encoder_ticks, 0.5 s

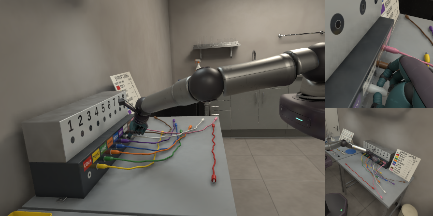R joints -9 96 -73 58 66 29 71, 729 -319 50, 49 -5 -87, -10 -99 0, 4, tips 16 32 108, 18 57 111, 7 45 62, -10 43 55, -22 41 51. Torso joints 809. Base. Camera 486 750 416, 7 -97 -21, -100 -6 -7
1940,3141,1212,2709,2801,2376,2856,4,16,32,108,18,57,111,7,45,62,-10,43,55,-22,41,51,809,0,0,2048

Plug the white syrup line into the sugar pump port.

1939,3141,1213,2710,2801,2375,2855,18,17,24,107,17,70,108,7,44,69,-10,41,60,-21,40,56,809,0,0,2048
